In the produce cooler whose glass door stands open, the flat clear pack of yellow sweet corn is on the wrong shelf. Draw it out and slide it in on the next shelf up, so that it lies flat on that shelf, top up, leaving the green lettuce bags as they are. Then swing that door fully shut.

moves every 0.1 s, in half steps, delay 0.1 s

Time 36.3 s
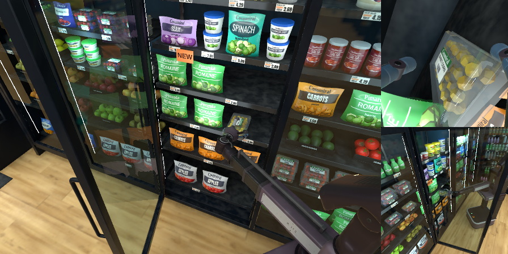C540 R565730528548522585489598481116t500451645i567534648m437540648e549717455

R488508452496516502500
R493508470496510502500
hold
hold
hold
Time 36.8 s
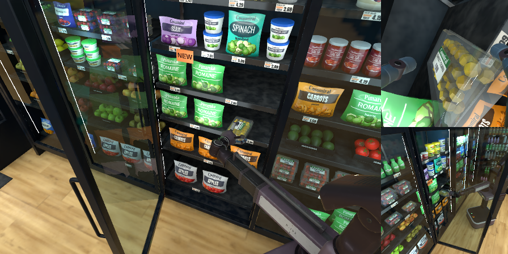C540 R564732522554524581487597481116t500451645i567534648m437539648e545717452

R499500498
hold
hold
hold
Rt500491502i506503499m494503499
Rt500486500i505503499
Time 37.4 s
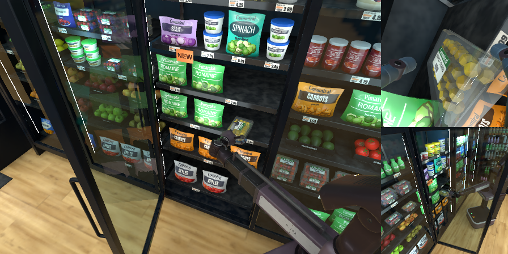C540 R564731522554524581487597481117t500450645i567534648m436539648e545717452

Rt500483498i505503499
Rt500485498i503502500m496504499
Rt500490499i501501501m497504499
Rt500493500i501501501m497504499
Rt500492500i501501500m497503499
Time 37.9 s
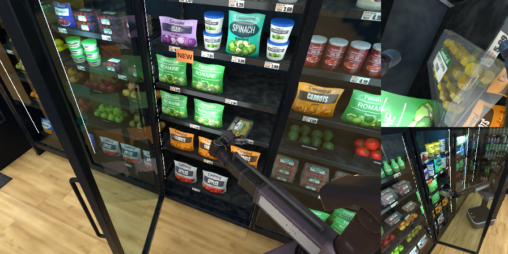C540 R564732522554524581487597480142t500428644i576539646m427545646e545717452

Rt500490499m499502499
Rt500489498i503502497m502499500
Rt500489497i507504495m497501497
Rt500488496i507504494m499499498
Rt500489496i498500500m500498500
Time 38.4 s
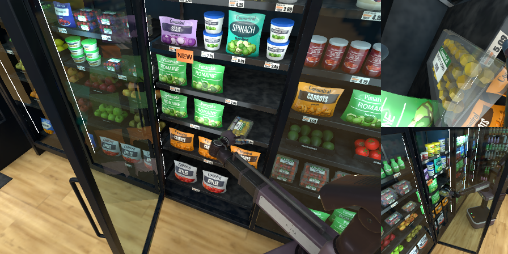C540 R564732522554524581487597480142t500413642i581542643m425547644e545717452

Rt500490496i494499503
Ri493500503m501498501
R499498498
R491488486505498497500m499499500
R483472473512496492500
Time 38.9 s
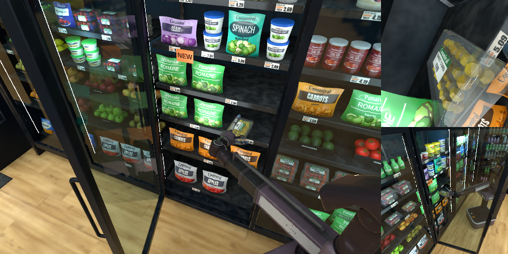C540 R564731522554524581487597480142t500401637i575543645m426544644e545717451

R480456463519492489500
R484444461524488484500
R488444466524486486500
R491448471523486487500
R495464480515490490500
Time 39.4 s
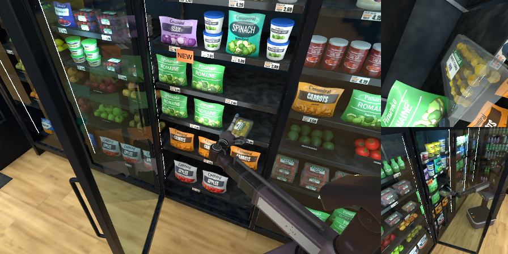C540 R560722516550509586495600492142t500401637i575543645m425544644e545717442

R498478490
hold
hold
hold
hold
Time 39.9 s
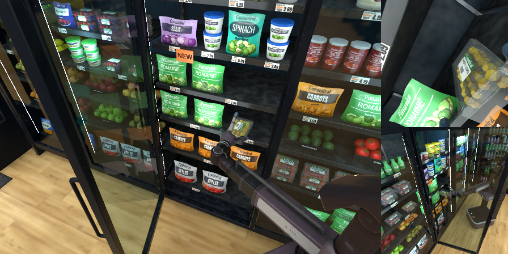C540 R560719514547503588499600497142t500401637i575543645m425544644e546717440

hold
R500508500e502508499
R500522500e502522499
R500542500e502538499
R500558500e502552499
R500572500e502560499
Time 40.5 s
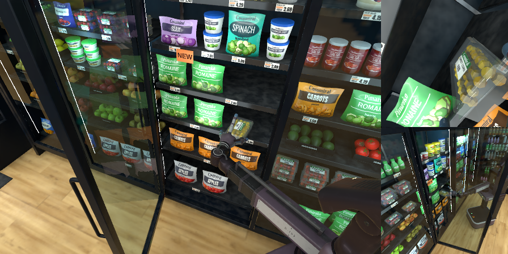C540 R560724514547503588499600497142t500401637i575543645m425544644e546722440

R500574500e502562499
R500572500e502562499
R500570500e502562499
R500568500e502562499
R500566500e502562499
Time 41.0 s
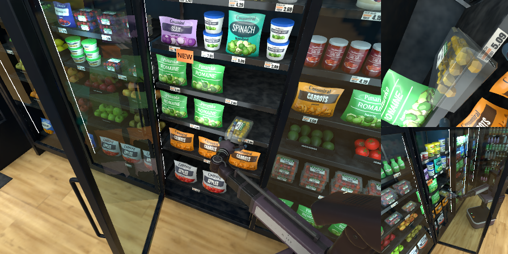C540 R560737514547505588498600496142t500401637i575543645m425544644e546734440

R500560500e502562499
R500548500e502556499
hold
hold
hold
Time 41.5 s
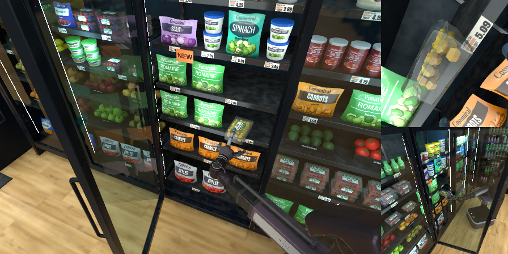C540 R560745514547503588499600497142t500401637i575543645m425544644e546744440

hold
hold
R509500514
R516500528
R522500541
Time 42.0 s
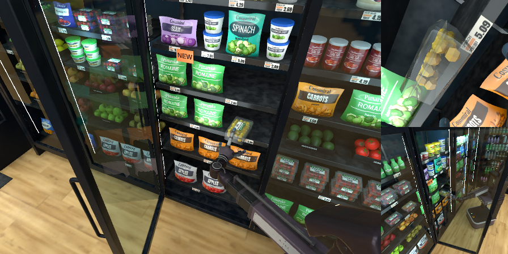C540 R561745515547503588499600497142t500401637i575543645m425544644e547744441

R523500544
R522500542
R521500539
R513500527
hold
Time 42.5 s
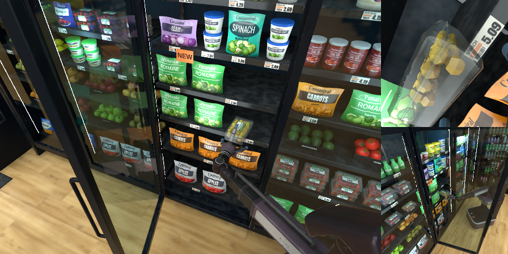C540 R565745523547503588499600497142t500401637i575543645m425544644e550744448

hold
hold
hold
Rt500516509i494497502m506497502
Rt500509506i483491506m515491506
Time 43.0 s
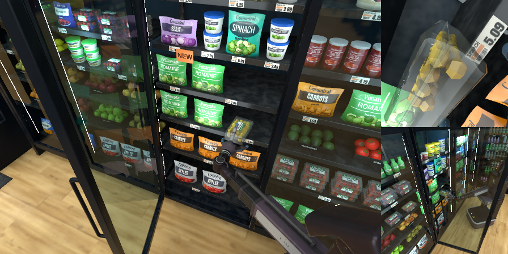C540 R565745524547503588499600497142t500404639i574542645m426543645e550744449

Rt500522511i480489507m519489507
Rt500528510i480489505m519489505
Rt500529510i480489503m520488504
Rt500529506i480488501m520488502
Rt500530503i480488500m520488501
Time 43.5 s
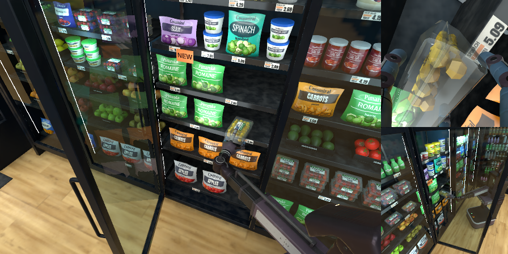C540 R565745524547503588499600497092t500442655i544526652m454526653e550744449

Rt500530500i481489498m520489498
Rt500530498i481489496m519489497
Rt500532497i482487496m518488496
Rt500533496i485486496m516485495
Rt500532496i488485497m514483495
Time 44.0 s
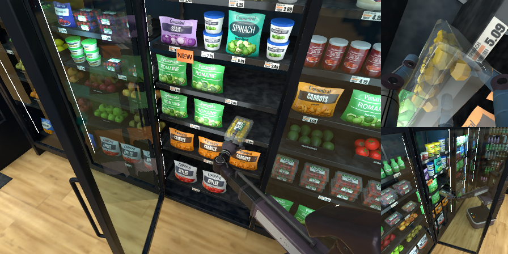C540 R565745524547502588500600498067t500452656i531523652m469523652e550744449

Ri490485497m513483496
Rt500531496m512483496
Ri491485497m511483496
R500496500503500501500
R497488495507498497500
R489476481511498495500
R480468463514496493500
R469470439513496494500
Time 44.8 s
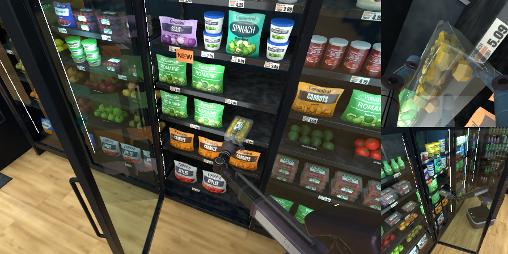C540 R564742521546497589501600502068t500455656i531526652m469525652e550744446

R460478421509494496500
R450486404505494497500
R445490398504492498500
R447494399502492499500
R452496408502492499500
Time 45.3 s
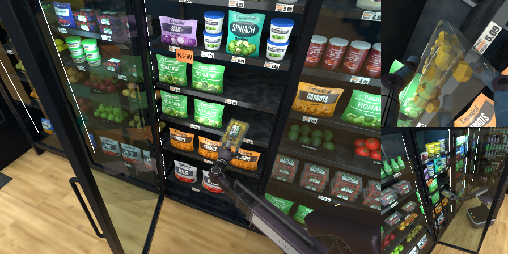C540 R554740504542494591503600506068t500455656i531526652m469525652e545744429

R460496420502494499500
R465496435
R478496458502496499500
R487496477
hold
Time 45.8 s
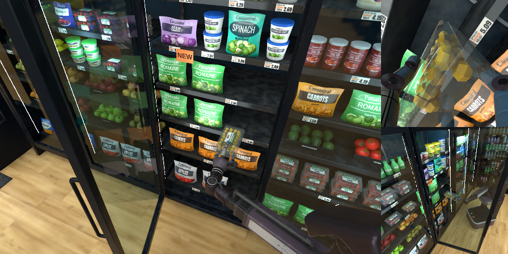C540 R548740492539494592502600506068t500455656i531526652m469525652e542744418

hold
hold
hold
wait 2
R500496500504500498500
hold
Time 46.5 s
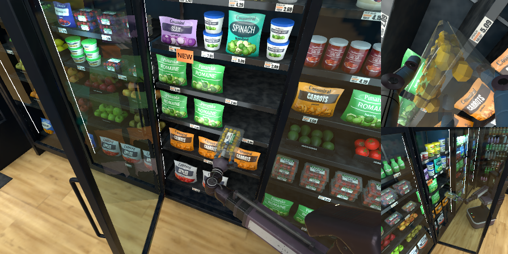C540 R547740492538493592503600506068t500455656i531526652m469525652e542744418

hold
hold
hold
hold
R502492499e500492500
R502482499e500484500
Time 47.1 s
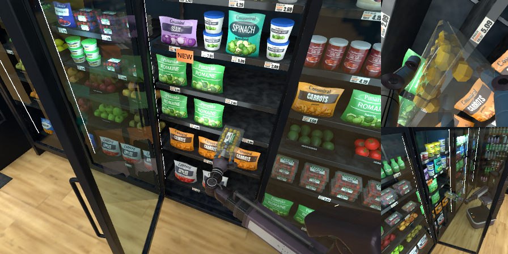C540 R547740492538492592503600507068t500455656i531526652m469525652e542744418

R502472499e500472500
R500458500e498462501
R500448500e498452501
R500436500e498446501
R500428500e498440501
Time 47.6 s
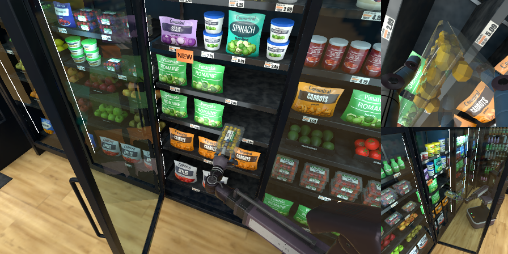C540 R547734492538492592503600507068t500455656i531526652m469525652e542737418

R500424500e499438503
R500428500e498438501
R500428500e498438501
R500430500e498438501
R500430500e498438501
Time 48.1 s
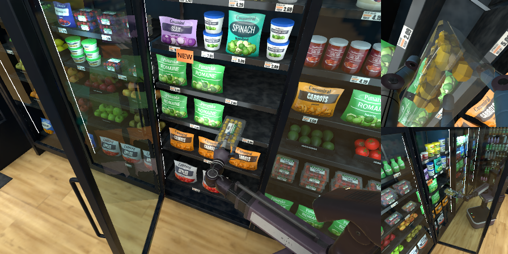C540 R547720492538491592503600508068t500455656i531526652m469525652e542725418

R500428500e498438501
R500428500e500438500
R502428499e500438500
R502430499e500438500
R502430499e500438500
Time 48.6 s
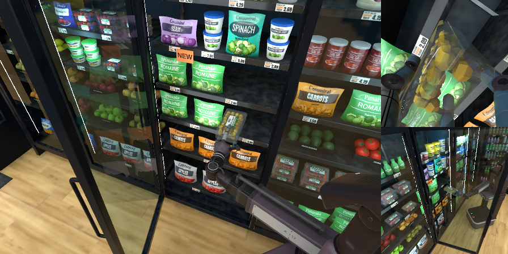C540 R547708492538491592504600508068t500455656i531526652m469525652e542712418

R500432500e498438501
R500430500e498438501
R500432500e498438501
R500430500e498438501
R500430500e498438501
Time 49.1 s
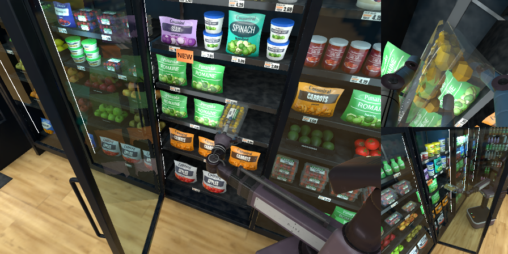C540 R547695492538491592503600508068t500455656i531526652m469525652e542700418

R500430500e498438501
R500430500e498438501
R500430500e498438501
R500436500e498438501
R502444499e500440500
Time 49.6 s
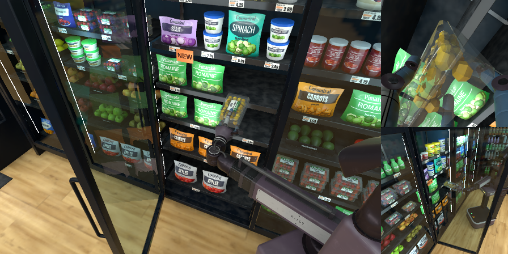C540 R547683492538491592503600508068t500455656i531526652m469525652e542687418

R502456499e500452500
R502470499e500466500
R500482500e498482501
Re498492501
hold
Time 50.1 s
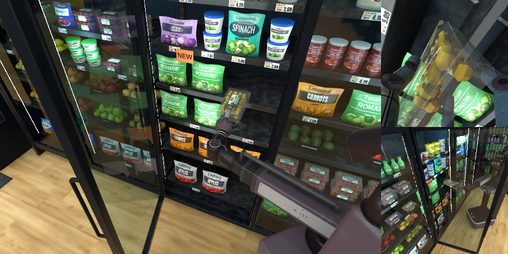C540 R547677492538493592503600507068t500455656i531526652m469525652e542681418

hold
R510496517502502499500
R520498537500504500500
R532498558
R538498571500506500500
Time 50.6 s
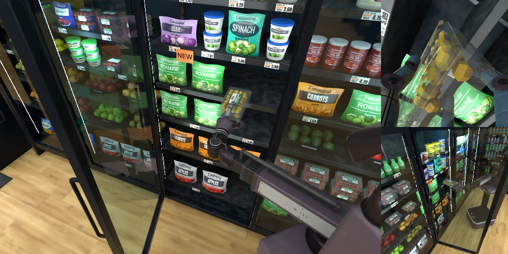C540 R550677496540493592503600506068t500455656i531526652m469525652e543681422

R543496581502506499500
R548496588502508499500
R550496591
R548498588500506500500
R541504578498506501500
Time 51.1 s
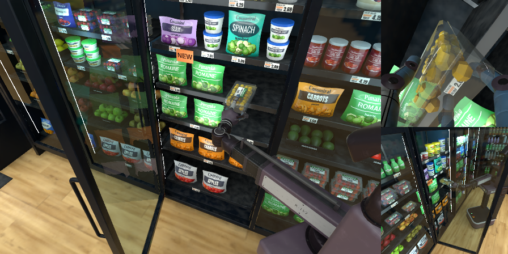C540 R559677513543493590503600506068t500455656i531526652m469525652e548681438

R536510567495506503500
R529518552493504503500
R523522540490504507500
R514522524490502507500
R507520514491502504500
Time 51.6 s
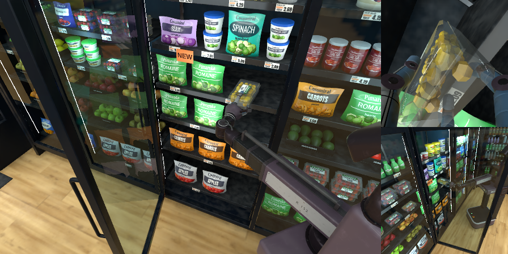C540 R565681523546499589500600501068t500455656i531526652m469525652e550681448

hold
hold
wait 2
Rt500508499i502501500m498501500
Rt500480496i504502500m496502500
Rt500471495i505503500m495503500
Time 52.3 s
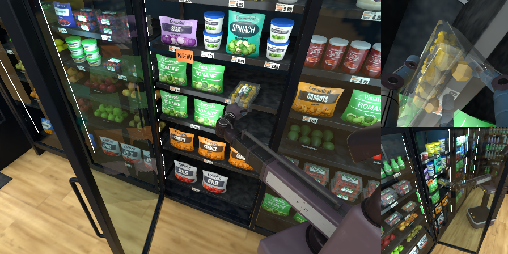C540 R565682524547502588500600498068t500454656i532525652m469525652e550681449

Rt500471494i507500498m492500498
R500502500498500501500t500472490i505498497m494499497
Rt500478490i504497497m495498497
Rt500489495i501497497m499498497
R500500500t500499500m500498498
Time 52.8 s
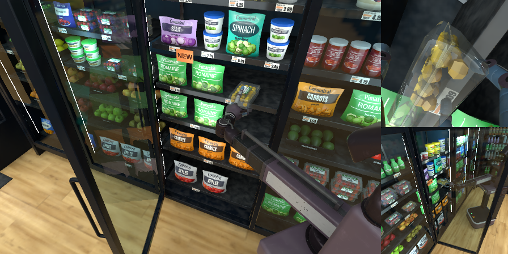C540 R565682524547502588499600498105t500410644i539524649m461525649e550681449

Rt500505502m501498498
Rt500505502m500499499
hold
Rt500502501
hold
hold
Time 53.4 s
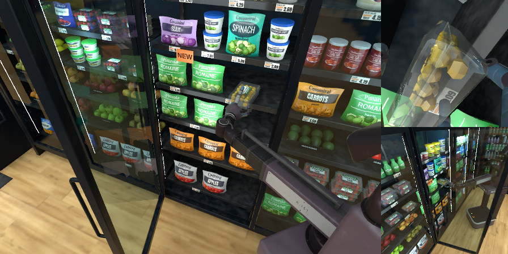C540 R565682524547502588499600498100t500416646i538523647m461523647e550681449

R496502491498500501500
R492506477496500502500
R482506462
R476506449
R469502439
R465498435
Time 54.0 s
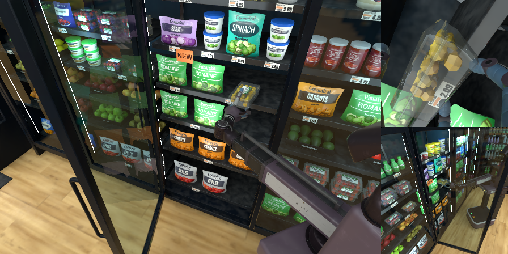C540 R562683518547504588498600496100t500416646i538523647m461523647e548681443

R468480442507500497500
R475460457516502492500
R487446482523502489500
R499442507525502488500
R514456535520500491500
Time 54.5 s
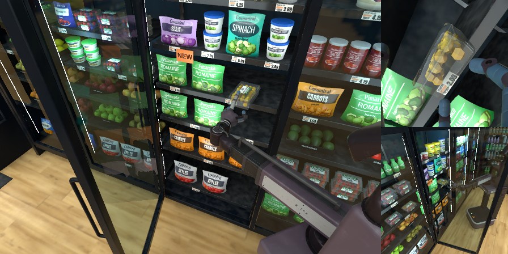C540 R557679509547497588501600502100t500416646i538523647m461523647e544680436

R527474556
R535488570505498497500
R538496575504496498500
R541498578502496499500i501499499
R541498576
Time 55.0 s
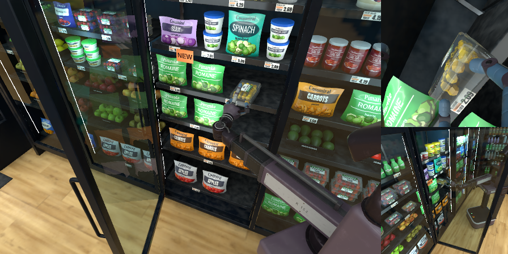C540 R563673521546487588505599511100t500416646i538523647m461523647e549681447

R539498572499496498500
R534498568i501500500
R529500557498496501500
R523500544i500501501
R516500528
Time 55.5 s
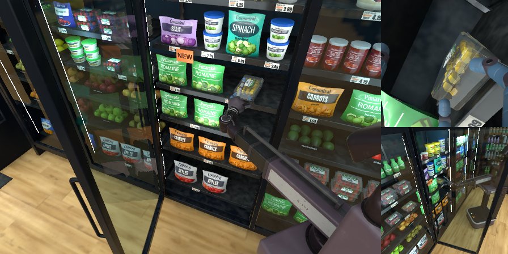C540 R569673534544487589506599511100t500416646i539522646m461522647e555681458

R507500514500498500500i499501501
Ri499501501
Ri498501500
hold
hold
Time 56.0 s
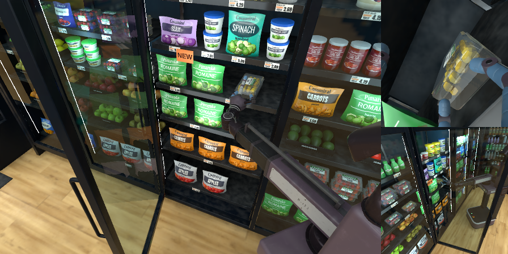C540 R571673536543488589506599511100t500416646i539523647m461522647e556680460

Ri500500499
hold
Ri501499499
Ri501499500
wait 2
R485498478502500499500t500508501i496498501m504497500
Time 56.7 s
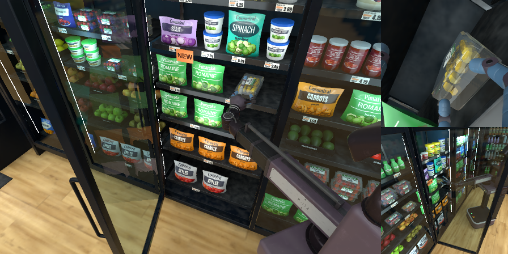C540 R571673536543488589506599511100t500416646i539522646m461522647e556680460

R468494456504498498500
R446488428505494497500t500509500i496498500m505497500
R429482412509490496500t500510500i495497500m505497500
R415478401511486495500t500514500i495497500m505498500
R407474393513486494500t500514500m505497500
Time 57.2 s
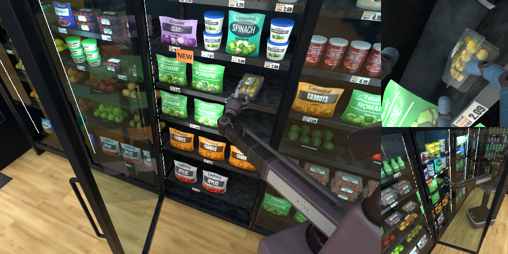C540 R560670524539484591507599515079t500432647i533519647m468518647e550680447

R401474390514484496500t500512500i495497500m505497500
R400472388514484496500t500510500i495497500m505497500
R402472387514482496500t500508500i495497500m505497500
R402472387514484496500i495497500m505497500
R402472387515484495500t500504500i495497500m505497500
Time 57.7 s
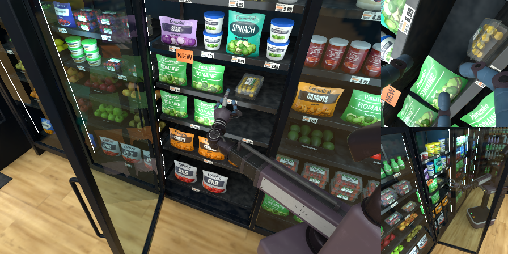C540 R543666504530476592507597523059t500447647i526515647m474515647e542680431

R403472389514484496500t500504500i495497500m505497500
R410474394514484496500t500505500i495497500m505497500
R422476406513486498500t500505500i495497500m505497500
R447482435t500505500i495497500m505497500
R470490465506494499500t500505500i495497500m505497500
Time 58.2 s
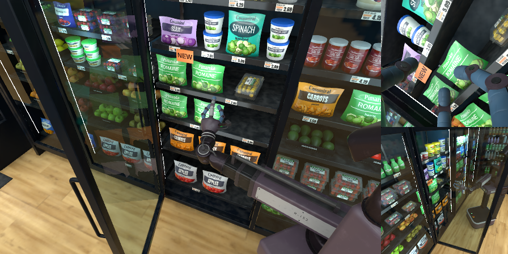C540 R524660482519467592507594533042t500454647i518511647m482510647e532680411

Rt500506500i495497500m505497500
Rt500506500i495497500m505497500
Rt500506500i495497500m505497500
Rt500506499i495497499m506497499
Rt500506499i495497499m506497499
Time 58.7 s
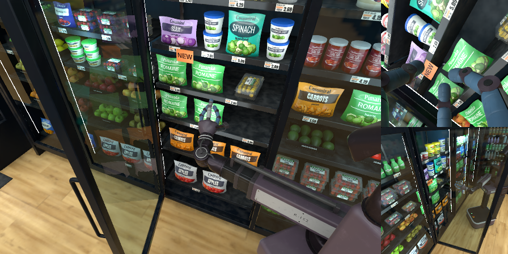C540 R522659481518466592506594534027t500462647i512507647m488507647e531680409

Rt500506500i495497500m505497500
R500500500t500505500i496498500m504497500
R500490500t500505500i496498500m504498500e500492500
R500474500t500505500i496498500e500474500
R500454500t500505500m503499499e500458500
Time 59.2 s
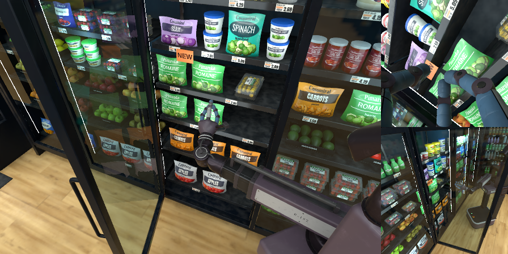C540 R522658481518465592506594534013t500472647i507504648m494503648e531679410

R500436500t500505500e499446503
R500426500t500505500e499440503
R500426500t500505500e501438502
R500430500t500505500e501438502
R500436500t500505500e500438500
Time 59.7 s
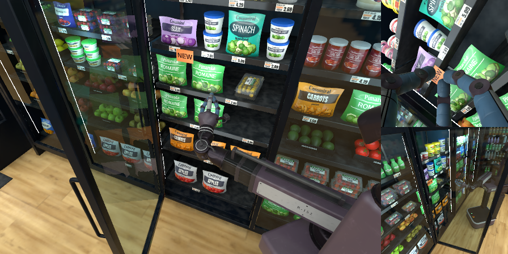C540 R522646481518464592507593536007t500479647i507503648m493503648e531668410

R500448500t500505500e499440498
R500466500t500505500e499458498
Rt500505500
Rt500505500
Rt500505500
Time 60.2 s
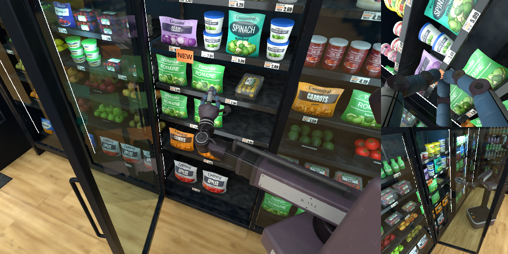C540 R522639481518465592507594534002t500487647i507503648m493503648e531660409

Rt500505500
Rt500505500
Rt500506500
R498498496t500504498i493496496m507497497
R480494476502496499500t500513492i482490487m518490488
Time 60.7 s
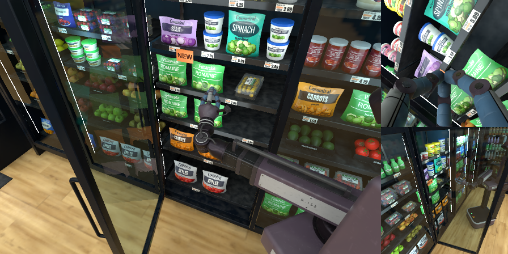C540 R522639480518465592507594534000t500492648i506504648m493504648e531660409

R459486451506494499500t500521486i472483477m529484477
R434480423510490498500t500529478i463479463m537479463
R421474404513486498500
R413472395514484498500t500528479
R410470390515484499500
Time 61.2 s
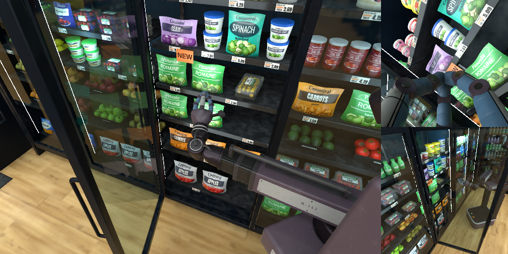C540 R510635466511459591505591540000t500494646i505503647m495502647e525660399

R407470387515484499500
R407472387515484499500
R408472386515484499500
R408472386515484499500
R407472385515484499500
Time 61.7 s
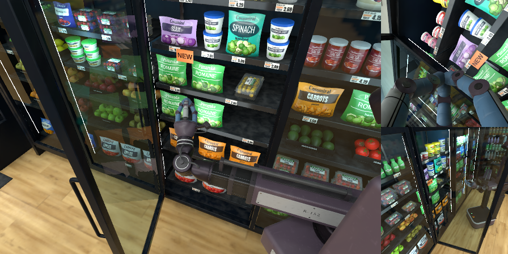C540 R492630444502450587501587549000t500494646i505503647m495502647e514660383

R409472384515484499500
R409474384515484499500
R409474384513484500500
R409476384514482502500
R409476384514482502500
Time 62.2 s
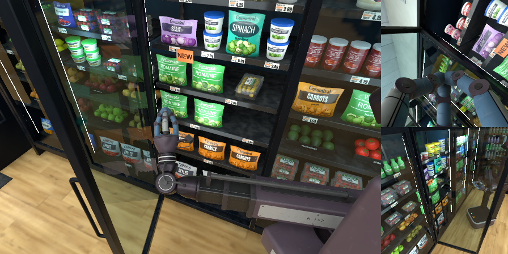C540 R473625421492443581495582557000t500494646i505503647m495502647e503660367

R409476384514484502500
R409476384514484502500
R407478385512484503500
R406480385512484501500
R404482386512484501500
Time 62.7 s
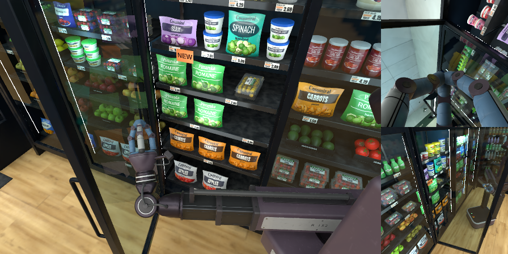C540 R455621398485435575487576563000t500494646i505503647m495502647e489660352

R404482386512484501500
R401484390510482502500
R398486391508482503500
R393488396505482502500
R389490402505484502500
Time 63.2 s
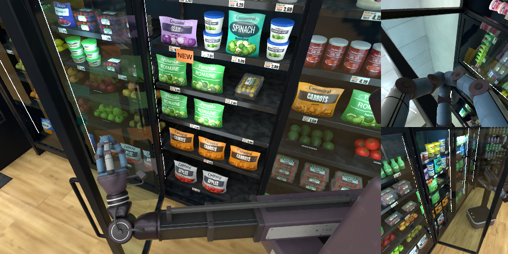C540 R435618377478431569478572566000t500494646i505503647m495502647e473660337

R385494411503484501500
R380500424502486499500
R378506438497486499500
R377510456495488498500
R380516475491490495500
